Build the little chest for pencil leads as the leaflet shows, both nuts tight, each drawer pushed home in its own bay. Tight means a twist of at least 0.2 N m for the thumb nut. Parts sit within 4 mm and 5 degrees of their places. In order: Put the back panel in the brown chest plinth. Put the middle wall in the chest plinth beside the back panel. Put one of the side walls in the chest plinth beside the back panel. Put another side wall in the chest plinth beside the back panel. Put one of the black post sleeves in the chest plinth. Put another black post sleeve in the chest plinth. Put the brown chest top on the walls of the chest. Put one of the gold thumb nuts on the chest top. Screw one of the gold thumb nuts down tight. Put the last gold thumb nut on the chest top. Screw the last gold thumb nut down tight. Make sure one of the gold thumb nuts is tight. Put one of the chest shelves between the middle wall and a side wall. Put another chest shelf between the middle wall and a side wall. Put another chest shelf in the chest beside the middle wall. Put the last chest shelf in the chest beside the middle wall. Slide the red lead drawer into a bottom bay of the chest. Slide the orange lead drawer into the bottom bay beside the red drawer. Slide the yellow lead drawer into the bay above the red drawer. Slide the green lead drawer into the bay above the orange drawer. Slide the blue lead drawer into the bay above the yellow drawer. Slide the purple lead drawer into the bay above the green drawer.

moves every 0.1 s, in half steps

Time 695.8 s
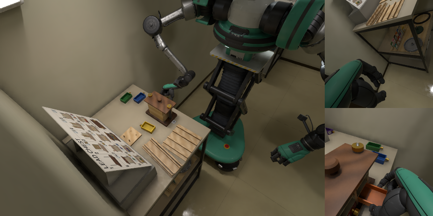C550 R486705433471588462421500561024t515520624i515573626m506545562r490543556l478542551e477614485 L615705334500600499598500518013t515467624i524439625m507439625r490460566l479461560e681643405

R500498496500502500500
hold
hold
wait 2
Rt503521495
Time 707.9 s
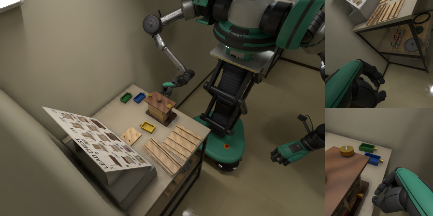C550 R484705437468588465425500566000t515538625i516556626m507544574r490540566l479539559e477614488 L615705334500600499598500518013t515467624i524439625m507439625r490460566l479461560e681643405

hold
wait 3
R491496509502498500500t500495500i500505500e495488507
R480492518504496498500t500490500i499510500
R467490528503494496500t500485500i499515500
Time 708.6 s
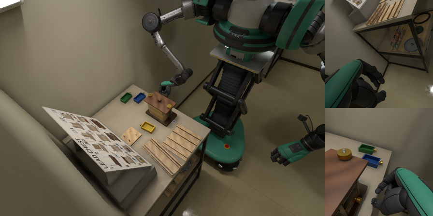C550 R482704440470589465424500565006t515532625i516562626m507544574r490540566l479539559e476612490 L615705334500600499598500518013t515467624i524439625m507439625r490460566l479461560e681643405

R456488533505494495500t500483500i499517500
R452488538507494495500t500482500i500518500
R454486538507492495500t500487500
R452486536507490495500e509480575
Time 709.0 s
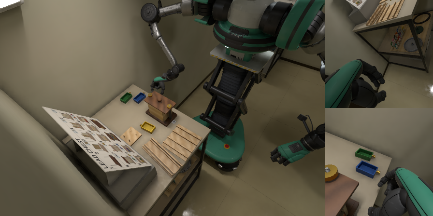C550 R471701448476592468420499560035t515512625i515582626m507544574r490540566l479539559e475605503 L615705334500600499598500518013t515467624i524439625m507439625r490460566l479461560e681643405

R449484532507490495500e515488579
R448486522505488495500
R451490508505486495500
R452490490508482497500
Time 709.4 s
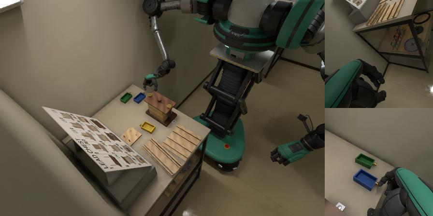C550 R461699452482594471415500552037t515511625i515582626m507544574r490540566l479539559e478602516 L615705334500600499598500518013t515467624i524439625m507439625r490460566l479461560e681643405

R455492473508478499500
R453494461506474499500
R454496453506474497500
R454494451506474497500
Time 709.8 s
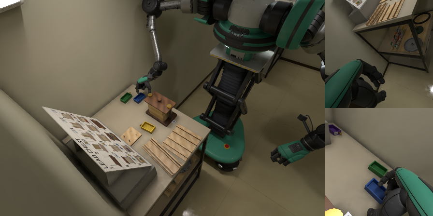C550 R451698443489596473406499535037t515511625i515582626m507544574r490540566l479539559e477601514 L615705334500600499598500518013t515467624i524439625m507439625r490460566l479461560e681643405

R454494451506472499500
R454496451506472499500
R456496451506474499500
R462494454506474499500
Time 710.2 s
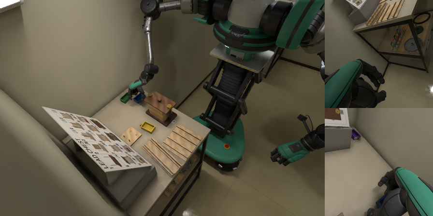C550 R441697432495597476401499515037t515511625i515582626m507544574r490540566l479539559e476600508 L615705334500600499598500518013t515467624i524439625m507439625r490460566l479461560e681643405

R469496457506472499500
R477498458504472500500e498508484
R483498462504472500500
R492498467504472500500
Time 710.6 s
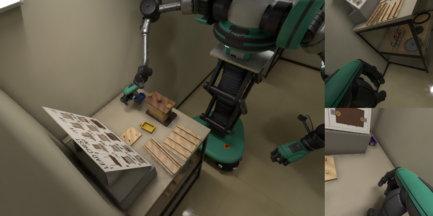C550 R437697424501598480400499493037t515511625i515582626m507544574r490540566l479539559e475600503 L615705334500600499598500518013t515467624i524439625m507439625r490460566l479461560e681643405

R500498468502472500500
R504500467500472502500
R502502468500472502500
R502502468502470502500e498506486
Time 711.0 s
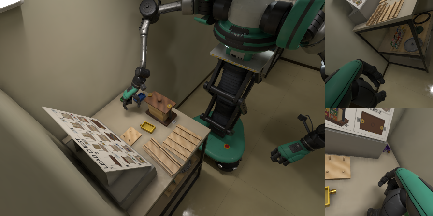C550 R437697416504598482404499471037t515511625i515582626m507544574r490540566l479539559e474600500 L615705334500600499598500518013t515467624i524439625m507439625r490460566l479461560e681643405

R502502468502470500500
R502502470502472500500
R502498468502472502500e500502482
R510500467502472502500
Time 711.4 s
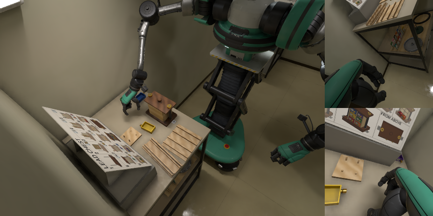C550 R438698409507599485413499451037t515511625i515582626m507544574r490540566l479539559e474601496 L615705334500600499598500518013t515467624i524439625m507439625r490460566l479461560e681643405

R516500466502472500500e500508484
R522502465502472498500
R528504464502472498500
R534502464500472498500
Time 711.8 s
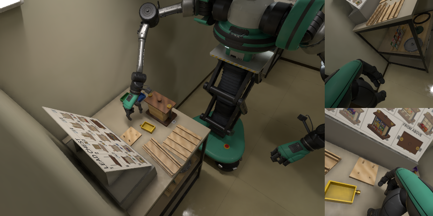C550 R444698402511599489425501433037t515511625i515582626m507544574r490540566l479539559e474601491 L615705334500600499598500518013t515467624i524439625m507439625r490460566l479461560e681643405

R540504465500472496500e501504478
R540508467500472496500
R540512467500474496500e505510473
R533516472498480496500e504516479
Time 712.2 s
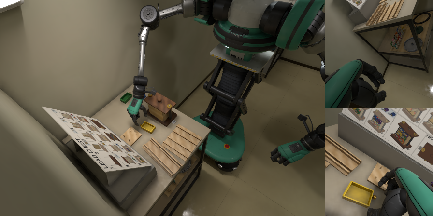C550 R453700394516598491440503420037t515511625i515582626m507544574r490540566l479539559e475602485 L615704334500600499598500518013t515467624i524439625m507439625r490460566l479461560e681643405

R526518481497484494500
R517520490497490494500e505518489
R509512493498496496500
R506512499498498498500
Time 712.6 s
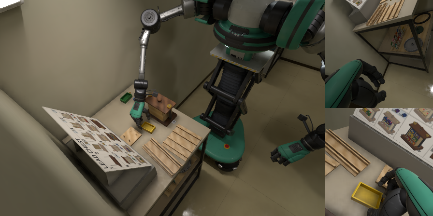C550 R456704392520598491446503416037t515511625i515582626m507544574r490540566l479539559e476605482 L615705334500600499598500517013t515467624i524439625m507439625r490460566l479461560e681643405

hold
hold
hold
hold
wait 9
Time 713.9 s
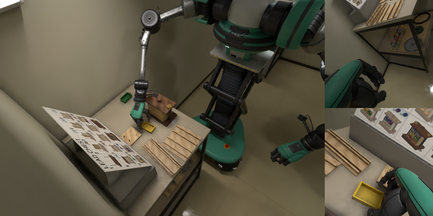C550 R456704392520597490446503416037t515511625i515582626m507544574r490540566l479539559e476606482 L615705334500600499598500518013t515467624i524439625m507439625r490460566l479461560e681643405

R500506500500500498500
R500512500
R500516502
R498518502
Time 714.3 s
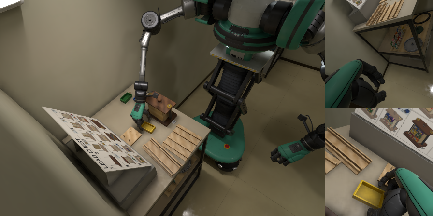C550 R456707392521597490446503416037t515511625i515582626m507544574r490540566l479539559e476607481 L615705334500600499598500518013t515467624i524439625m507439625r490460566l479461560e681643405

R498516502502500498500
R500512500
hold
hold
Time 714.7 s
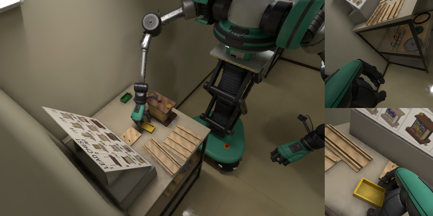C550 R456709392522597491446504416037t515511625i515582626m507544574r490540566l479539559e477609480 L615705334500600499598500518013t515467624i524439625m507439625r490460566l479461560e681643405

hold
Rt500507500i500496500
hold
Ri500495500
Rt500504500i500495500
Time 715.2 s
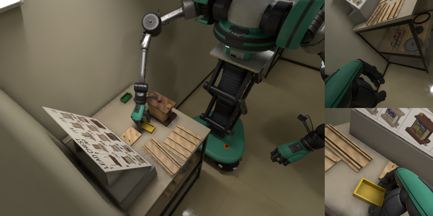C550 R456709392522597491446504416028t515517625i515578626m507544574r490540566l479539559e477609480 L615705334500600499598500518013t515467624i524439625m507439625r490460566l479461560e681643405

Rt500504500i500495500
Rt500504500i500495500
Rt500503499i500496499
Rt501512497i501487497m500499498r500500497l500500498
Rt501521495i502479495m500500497
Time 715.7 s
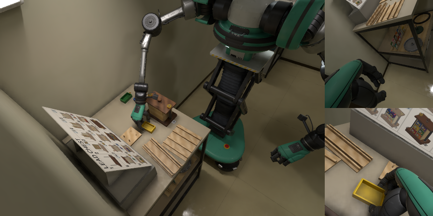C550 R456709392522597491446504416025t515519624i515574625m507544574r490540566l479539559e477609480 L615705334500600499598500518013t515467624i524439625m507439625r490460566l479461560e681643405

Rt502523494i503478494m500500497r500500497l501500497
R500500500t502524494i503477494m500500497r500500497
Rm500500497r500500497l501501498
Rm500500497r500500497l500500498
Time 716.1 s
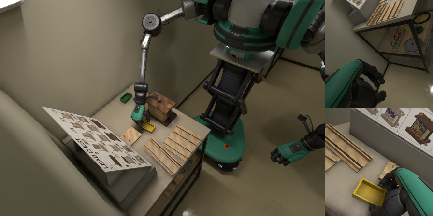C550 R456709392522597491446504416023t515520624i516574625m507544569r490540562l479539556e477609480 L615705334500600499598500518013t515467624i524439625m507439625r490460566l479461560e681643405

Rm500500497r500500497l500500498
hold
Rm500500497r500501497l500501498
hold
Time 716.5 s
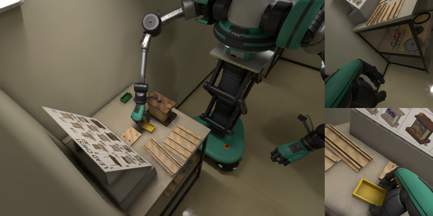C550 R456709392522597491446504416023t515520624i516574625m507544566r490541558l479540553e477609480 L615705334500600499598500518013t515467624i524439625m507439625r490460566l479461560e681643405

Rm500500497r500501498l500501498
hold
hold
R498494500m500501499r499501499l500501499
R498490500
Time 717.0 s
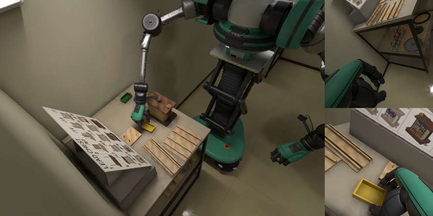C550 R456709392522597491446504416023t515520624i516574625m507544563r490541557l478541551e477609480 L615705334500600499598500518013t515467624i524439625m507439625r490460566l479461560e681643405

R498484498
R496480500
R494476501
R496476502
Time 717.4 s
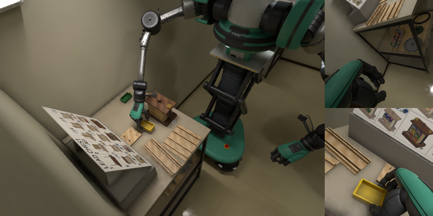C550 R455705392522597491446504416024t515520624i516574625m507545563r490542556l478542551e476607482 L615705334500600499598500518013t515467624i524439625m507439625r490460566l479461560e681643405

R496480502
R496484502
R498486500
R498490500
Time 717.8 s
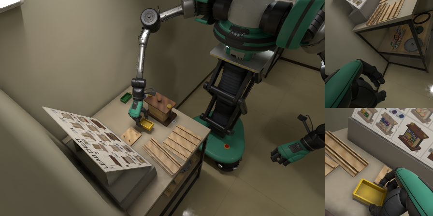C550 R454701392522597491446504416024t515520624i516574625m507545563r490542556l478542551e475605484 L615705334500600499598500518013t515467624i524439625m507439625r490460566l479461560e681643405

hold
hold
hold
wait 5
R493496509500504502500
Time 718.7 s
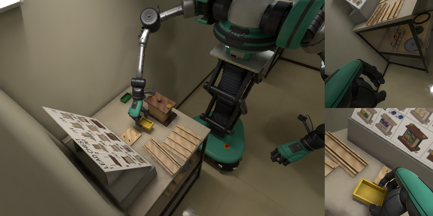C550 R454701393522597491446504416024t515520624i516574625m507545563r490542556l478542551e475605484 L615705334500600499598500518013t515467624i524439625m507439625r490460566l479461560e681643405

R482494516500512502500
R471492524500520504500e497496523
R465490530500524504500
R460490535501526506500
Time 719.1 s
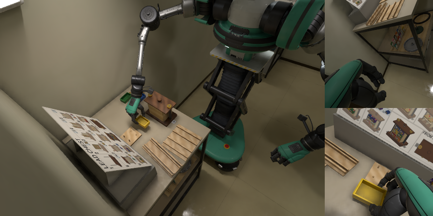C550 R448700397518598489435503424024t515520624i516574625m507545563r490542556l478542551e475604488 L615705334500600499598500518013t515467624i524439625m507439625r490460566l479461560e681643405

R458488535501528506500
R460490535500530504500
R466492534500530504500
R476492535500530504500
